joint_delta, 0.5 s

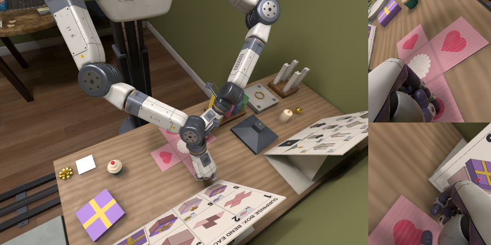R joints 41 2 -54 52 18 -57 36, 616 -5 10, -17 -2 -98, 97 16 -18, 14, tips 17 26 107, 17 67 107, 6 43 74, -10 40 66, -21 39 60. L joints 59 35 -104 82 102 -27 -54, 468 87 14, 0 -1 -100, -11 99 -1, 0, tips 21 -44 81, 19 -42 122, 6 -44 74, -10 -40 66, -22 -39 60. Torso joints 844. Camera 796 -249 687, -48 36 -80, 50 86 8

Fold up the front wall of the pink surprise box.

R470509494535410530589501t500500500i500501500m500501500r500500500l500500500 L498500500498500500497500t501499500i500500500m500500501r500500500l500501501
